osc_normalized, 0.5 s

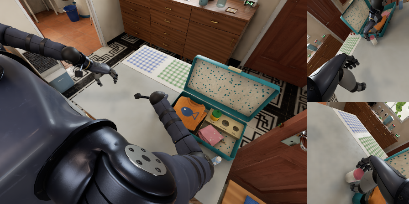R 485 -9 73, -1 0 -100, 92 39 -1, 55, tips 15 13 125, 21 82 126, 4 83 125, -13 83 122, -28 85 109. L 377 256 203, 0 0 -100, -80 59 0, 61, tips 15 -9 125, 21 -85 125, 4 -86 126, -12 -85 122, -27 -88 109. Base. Camera 87 -258 765, 47 33 -82, 57 -82 -1

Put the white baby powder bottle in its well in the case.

[-0.002, 0.005, -0.051, 0.000, 0.000, 0.000, -0.08, -0.004, -0.018, 0.000, 0.000, -0.005, -0.003, 0.000, -0.009, 0.000, 0.000, -0.006, 0.000, 0.000, -0.014, 0.000, 0.000, 0.000, 0.000, 0.000, 0.000, 0.000, -0.29, 0.000, 0.000, 0.000, 0.000, 0.000, 0.000, 0.000, 0.000, 0.000, 0.000, 0.000, 0.000, 0.000, 0.000, 0.000, 0.000, 0.000, 0.000]
